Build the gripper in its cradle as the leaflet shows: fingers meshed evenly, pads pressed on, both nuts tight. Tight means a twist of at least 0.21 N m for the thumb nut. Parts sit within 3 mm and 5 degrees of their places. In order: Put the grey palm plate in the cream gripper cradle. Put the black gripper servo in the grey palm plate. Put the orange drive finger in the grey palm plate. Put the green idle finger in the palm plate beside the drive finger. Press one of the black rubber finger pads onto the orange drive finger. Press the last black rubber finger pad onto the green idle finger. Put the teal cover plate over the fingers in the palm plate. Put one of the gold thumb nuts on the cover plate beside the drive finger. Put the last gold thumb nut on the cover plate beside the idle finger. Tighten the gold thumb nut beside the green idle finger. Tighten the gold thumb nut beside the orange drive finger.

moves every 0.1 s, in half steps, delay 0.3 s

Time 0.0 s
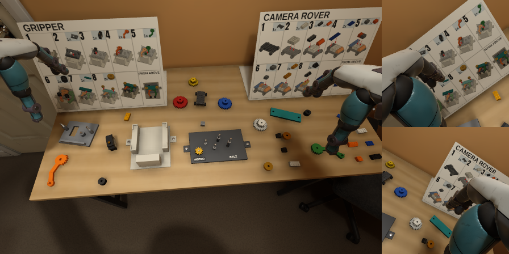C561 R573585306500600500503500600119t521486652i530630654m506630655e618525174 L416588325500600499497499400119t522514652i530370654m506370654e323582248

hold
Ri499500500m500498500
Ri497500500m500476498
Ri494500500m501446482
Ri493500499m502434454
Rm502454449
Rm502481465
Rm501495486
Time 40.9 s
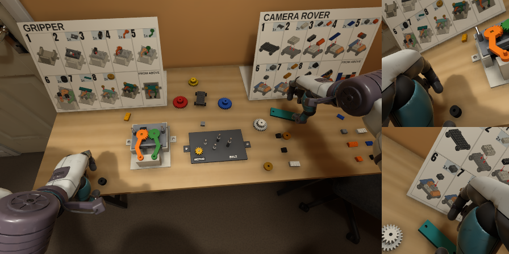C561 R586627341500600501502499600034t523520639i523596641m509555593e605565202 L433635282499600502534502406034t523480639i523404641m509445593e331555267

R540526506
R516530503502498499500
R503520501
hold
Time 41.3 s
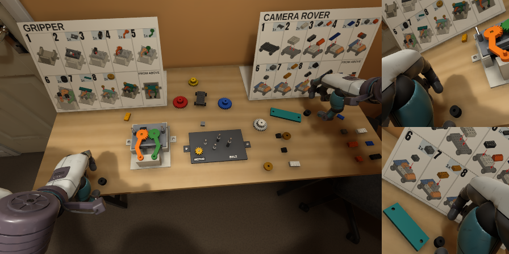C561 R610630346499600501493499600034t523520639i523596641m509555593e603567207 L433635282499600502534502406034t523480639i523404641m509445593e331555267

hold
hold
hold
R502512506t501504494i501497494 L499512504t501497494i501503494
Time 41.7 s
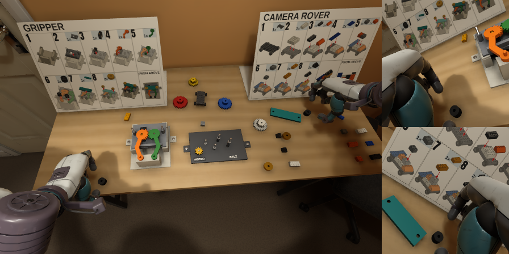C561 R612634346499600502492498600034t523520639i523596641m509555593e603569208 L433635282499600502534502406034t523480639i523404641m509445593e331555267

R504524511t501505494i501495494 L496524508t501495494i501505494
R505538515i501496496 L493536513i501505496
R505544517t500503499i500496499 L493542513t501497499i501504500
R503542516t500502500i500495500 L497542509i500505500
R503536510t500502500i500495500 L498538507t500498500i501505500e499518504
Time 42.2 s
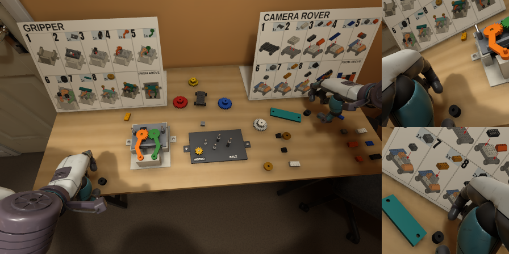C561 R613636347499600502492498600029t524524634i524592636m509555593e603569209 L433637283499600501534502406030t524477635i524408636m509445593e331557267

R501526504t501502500i501495500 L499528503i501505500
R502520499t501504500i501495500 L500518500t500495500i501505500
Rt500504500i500495500 Li500505500
Rt500504500i501495500 Lt500496500i500505500
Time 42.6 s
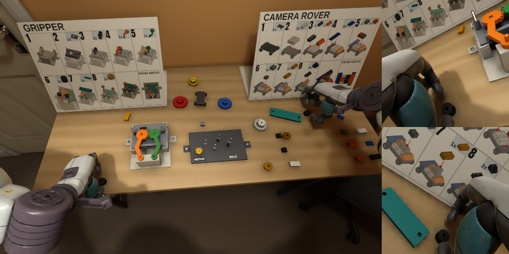C561 R613644350499600502492498600024t524526633i525588635m509555593e601572214 L432645285499600501534501406025t524474634i525413635m509445593e331562268

Rt500504500i501495500 Lt500497499i501505500
Ri501495500 Lt500497499i501505500
Rt500504500i500495500 Lt500496500i501505500
Rt499504500i500495500 Lt500496500i500505500
